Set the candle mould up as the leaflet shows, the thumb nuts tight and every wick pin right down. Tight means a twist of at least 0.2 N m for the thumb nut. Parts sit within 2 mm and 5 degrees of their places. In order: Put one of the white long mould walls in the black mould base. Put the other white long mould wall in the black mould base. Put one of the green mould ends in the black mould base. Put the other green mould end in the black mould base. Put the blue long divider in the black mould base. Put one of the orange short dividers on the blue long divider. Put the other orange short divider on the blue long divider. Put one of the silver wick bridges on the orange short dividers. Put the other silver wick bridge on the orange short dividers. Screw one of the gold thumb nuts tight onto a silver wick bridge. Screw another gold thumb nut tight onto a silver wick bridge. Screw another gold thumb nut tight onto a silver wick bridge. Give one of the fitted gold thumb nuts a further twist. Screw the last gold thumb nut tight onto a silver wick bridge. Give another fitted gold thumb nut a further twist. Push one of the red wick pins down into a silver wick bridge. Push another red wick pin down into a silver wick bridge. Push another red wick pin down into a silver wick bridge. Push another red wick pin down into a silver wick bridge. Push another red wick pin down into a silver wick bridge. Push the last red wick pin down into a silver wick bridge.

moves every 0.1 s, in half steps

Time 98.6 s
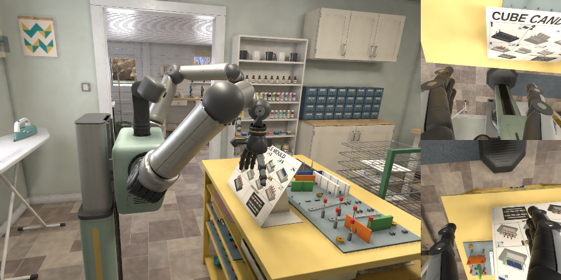C516 R542589463500600500476500597126t500425645i523574647m500574647r477574647e506518395 L532565562501600500524500403126t500576645i523426647m500426647r477426647e454504561

R497502497 L497502497
R497498497 L497498497
R499490496e511488524 L497490497e518496502
R499478496e510476522 L499478496e517484505
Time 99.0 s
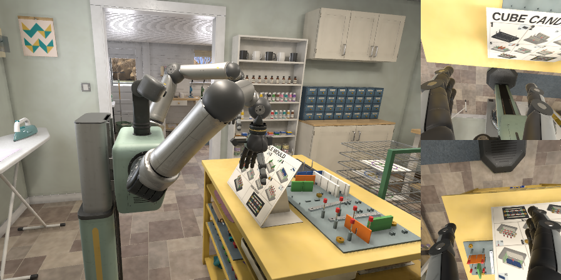C516 R542587463500600500476500597126t500425645i523574647m500574647r477574647e506517395 L532563563501600500524499403126t500576645i523426647m500426647r477426647e454503561

R497468497e510464522 L498468494e517472505
R497460497e509458524 L496460495e517466500
R497450497e508452527 L497450497e518462491
R497448497e508452527 L497448497e521462492
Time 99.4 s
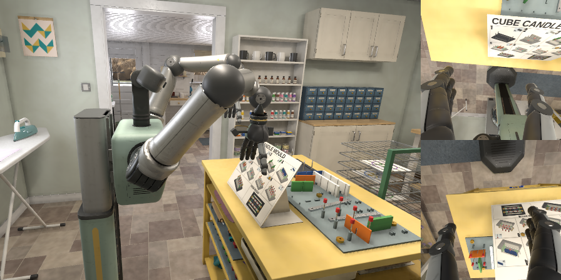C516 R542577463500600500476500597126t500425645i523574647m500574647r477574647e505509395 L532554563501600500524499403126t500576645i523426647m500426647r477426647e454495560

R499454496e509454524 L499454496e520464497
R499458496e511456524 L499458496e520466501
R497460497e511456524 L497460497e518466502
R497460497e511456524 L496460495e518466502
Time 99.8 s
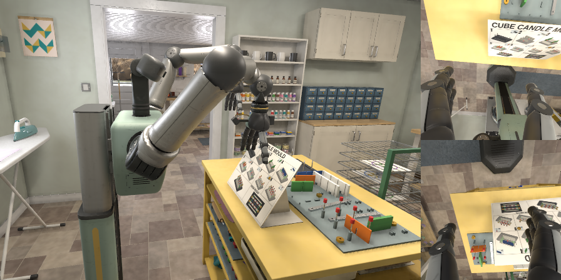C516 R542568463500600500476500597126t500425645i523574647m500574647r477574647e505499395 L532544563501600500524499403126t500576645i523426647m500426647r477426647e455485560

R497458497e509456524 L496458495e519464499
R497458497e511456526 L496458495e520466501
R497458497e511454526 L499458496e520464501
R499456496e510456526 L499458496e518464502
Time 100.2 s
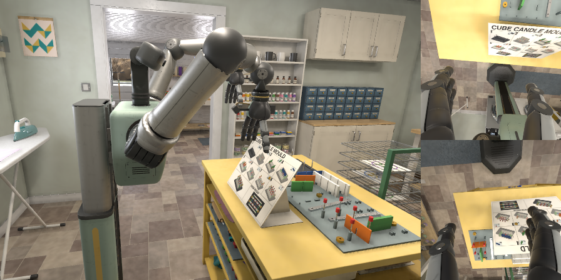C516 R542558463500600500476500597126t500425645i523574647m500574647r477574647e505490395 L532534563501600500524500403126t500576645i523426647m500426647r477426647e455476560

R499458496e511456526 L497458497e520464501
R497458497e511454526 L496458495e518464502
R497458497e511456526 L496460495e520464501
R497458497e510456526 L496458495e520466501
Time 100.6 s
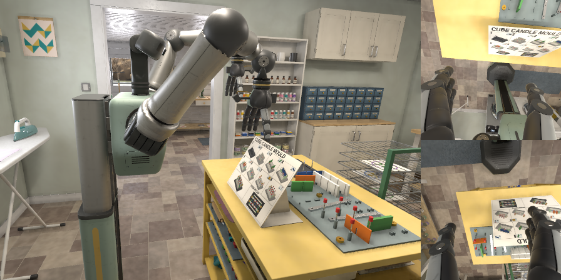C516 R542549463500600500476500597126t500425645i523574647m500574647r477574647e505480395 L532525563501600500524500403126t500576645i523426647m500426647r477426647e454466560

R497460497e510456526 L497458497e520466501
R496462495e511456526 L499462496e518466502
R498468494e515460522 L498470494e519468510
R499478496e517470524 L496480495e517478513
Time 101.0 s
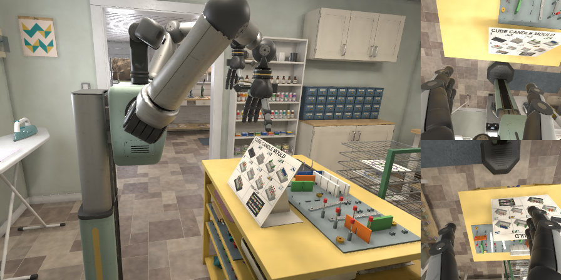C516 R542541463500600500476500597126t500425645i523574647m500574647r477574647e505471394 L532517562501600500524500403126t500576645i523426647m500426647r477426647e454457561

Re513484525 L497490497e518492508
hold
hold
hold
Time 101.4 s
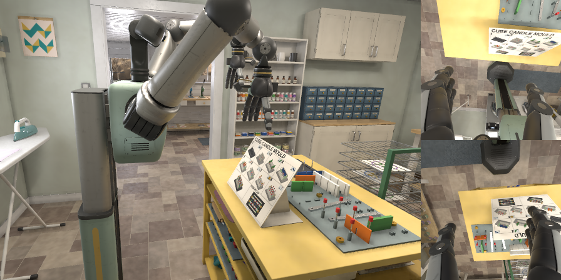C516 R543540463500600500476500597126t500425645i523574647m500574647r477574647e506470394 L532516563501600500524499403126t500576645i523426647m500426647r477426647e454455562

hold
B500500501
B501500506
R497500497 B503499515
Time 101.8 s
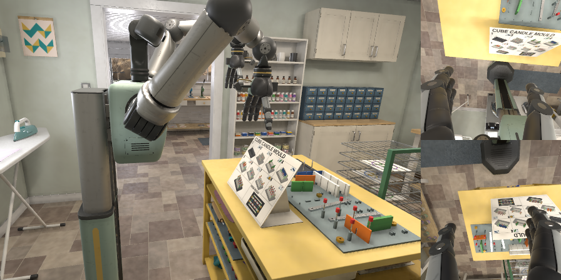C516 R543540464500600500474500597126t500425645i523574647m500574647r477574647e506470395 L531516564501600500525500403126t500576645i523426647m500426647r477426647e454455562

B506499525
B508498535
B510498543
B511498551
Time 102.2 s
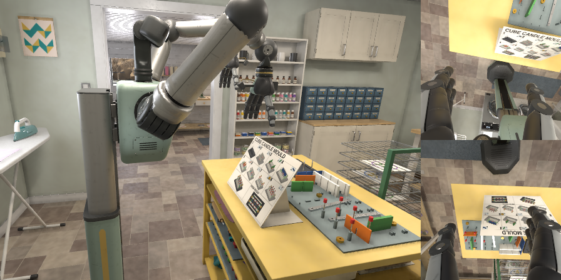C516 R547540478500600500464500593126t500425645i523574647m500574647r477574647e517470404 L525516576501600500536500407126t500576645i523426647m500426647r477426647e448455564

B513498558
B514497564
B516497569
B517497575
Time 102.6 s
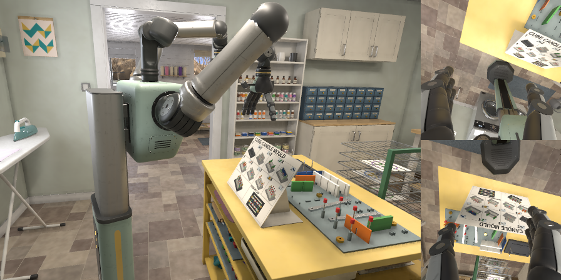C516 R551540503499600500446500584126t500425645i523574647m500574647r477574647e535469424 L510516595501600500553500415126t500576645i523426647m500426647r477426647e437455569

B517496579
B518496583
B518497581
L481500494 B518498581
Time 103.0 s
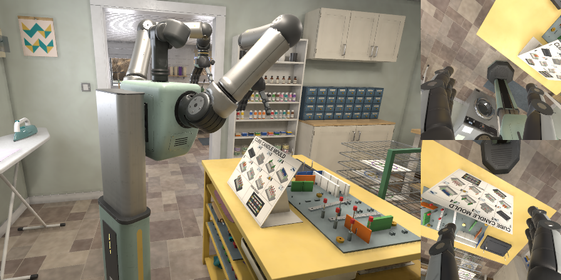C516 R549540534500600500427500569126t500425645i523574647m500574647r477574647e552469453 L486516613501600500572500431126t500576645i523426647m500426647r477426647e418455571

L492504495 B518498580
B518498578
L503508497 B516497573
B515497568
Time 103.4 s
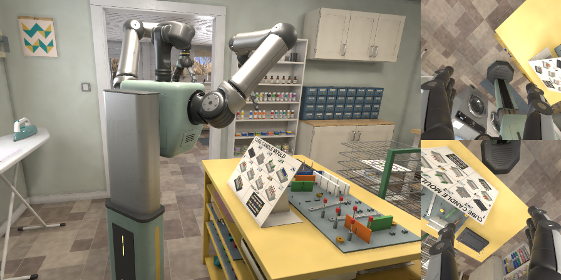C516 R540540562500600500413500550126t500425645i523574647m500574647r477574647e561469485 L461516624501600500586500449126t500576645i523426647m500426647r477426647e404455568

B514497564
B513498557
B511498551
L489510517 B510499541
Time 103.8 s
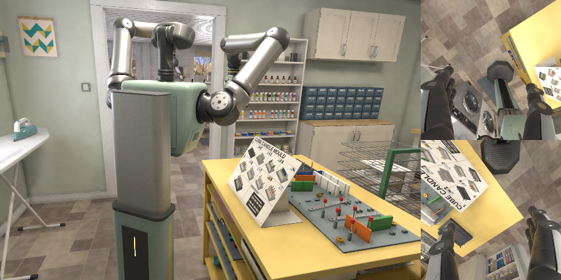C516 R528540581500600499406500535126t500425645i523574647m500574647r477574647e561468512 L441517629501600500593499464126t500576645i523426647m500426647r477426647e394456566

B508499533
B505499523
B502499514
hold
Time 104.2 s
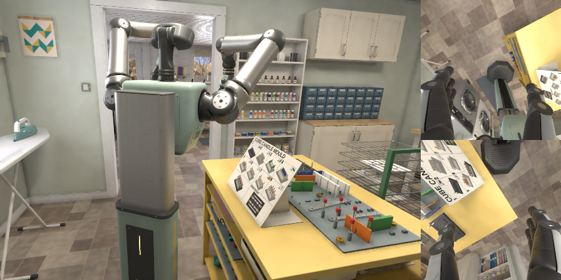C516 R524540587500600500404500530126t500425645i523574647m500574647r477574647e560468522 L434516630501600501595500470126t500576645i523426647m500426647r477426647e390455563

B500499502
B501500503
B502500504
B502500506
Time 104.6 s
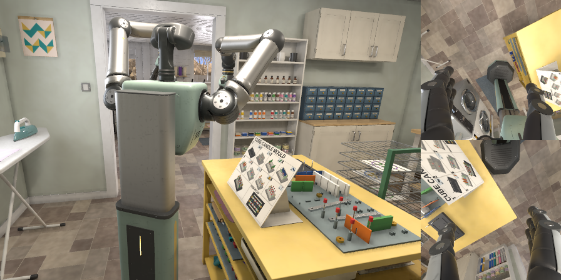C516 R523540588500600499404500529126t500425645i523574647m500574647r477574647e560468524 L432516631501600500596500471126t500576645i523426647m500426647r477426647e390456563

B502499508
B502499509
B502499510
B502500512
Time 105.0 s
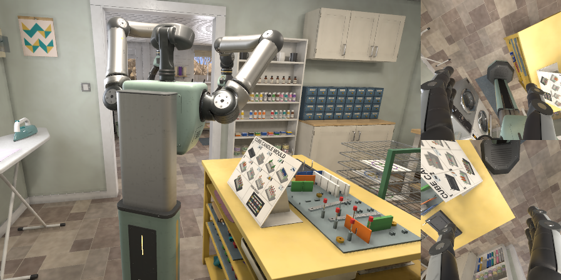C516 R521540591500600500403500526126t500425645i523574647m500574647r477574647e560468527 L429516630500600501596500473126t500576645i523426647m500426647r477426647e388455562

B503500514
B503499514
B503499515
B504499516
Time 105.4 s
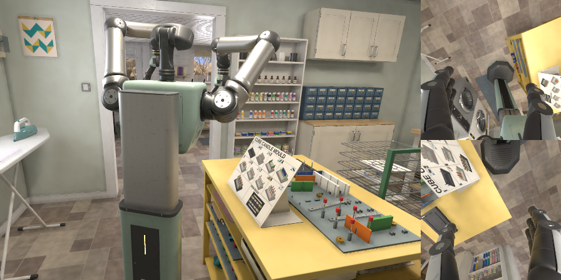C516 R517540595500600499402500521126t500425645i523574647m500574647r477574647e558468533 L423516631501600500597500478126t500576645i523426647m500426647r477426647e386455561

B504499517
B504499517
B504499517
B504499518
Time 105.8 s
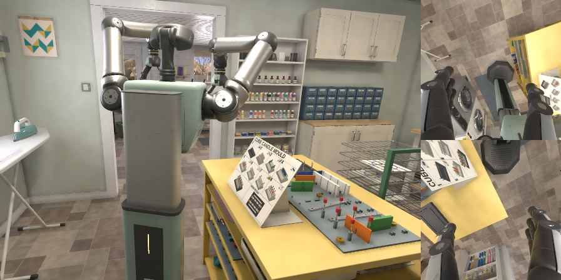C516 R513540600500600500401500516126t500425645i523574647m500574647r477574647e557468540 L417516631500600501599500483126t500576645i523426647m500426647r477426647e384455559

B504500518
B504500518
B503499517
B503499516
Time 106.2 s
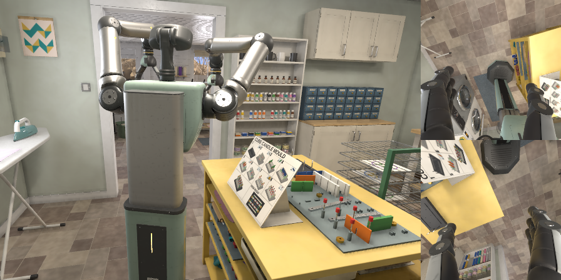C516 R507540605500600499401500511126t500425645i523574647m500574647r477574647e555468547 L410516630501600501599500488126t500576645i523426647m500426647r477426647e381455557

B504499516
B504499515
B503499514
B502500513
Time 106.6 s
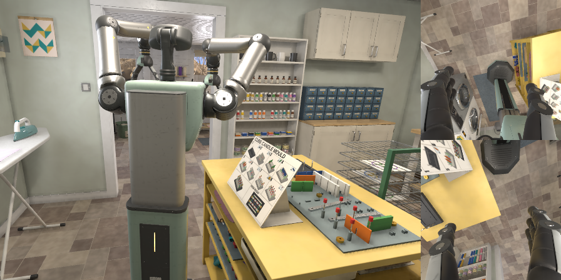C516 R503540609500600499400500507126t500425645i523574647m500574647r477574647e553468553 L405516630500600501600500492126t500576645i523426647m500426647r477426647e379455555

B502500512
B502499510
B502499508
B502500507
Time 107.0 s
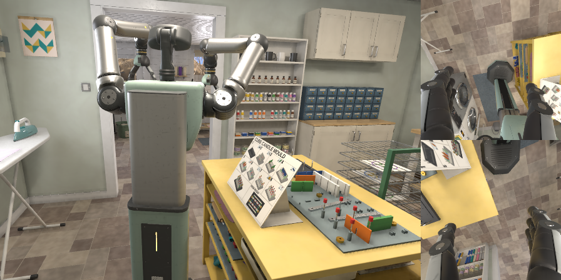C516 R500540611500600500400500504126t500425645i523574647m500574647r477574647e552468557 L402516629500600501600500495126t500576645i523426647m500426647r477426647e377455553

B502500506
B501500504
hold
hold
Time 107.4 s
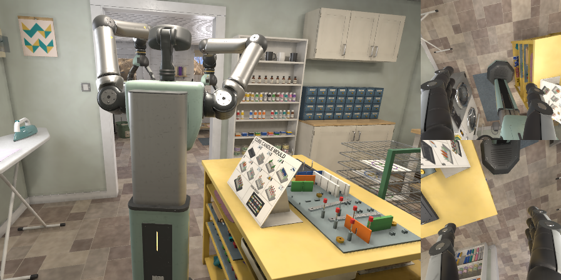C516 R499540612500600499400500503126t500425645i523574647m500574647r477574647e551468559 L400516629500600501600500496126t500576645i523426647m500426647r477426647e376455553

B500500501
hold
B500499502
B501499502
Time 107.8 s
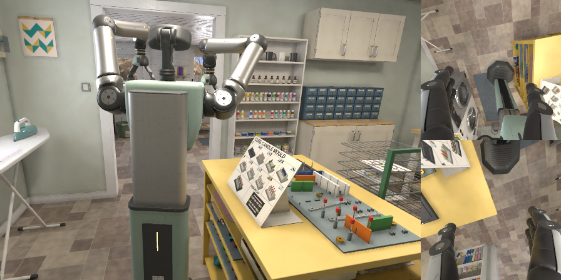C516 R499540612500600500400500502126t500425645i523574647m500574647r477574647e551468559 L400516628500600501600500497126t500576645i523426647m500426647r477426647e376455553

B501500503
B501500503
B501500504
B501500505
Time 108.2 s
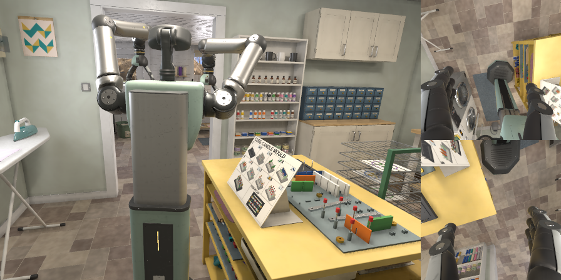C516 R497540613500600500400500501126t500425645i523574647m500574647r477574647e551468561 L399516628500600501600500498126t500576645i523426647m500426647r477426647e376455552

B501500505
B501499505
B501499506
B501500507
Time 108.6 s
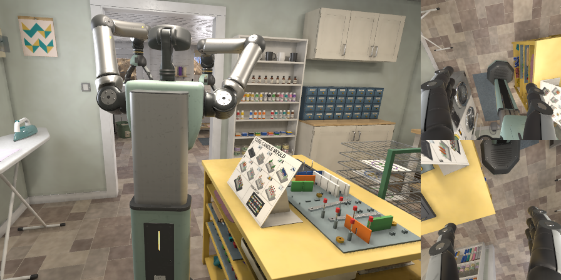C516 R496540614500600500400500500126t500425645i523574647m500574647r477574647e550468562 L397516628500600501600500500126t500576645i523426647m500426647r477426647e375455551

B502500507
B502500507
B502500508
B502500508
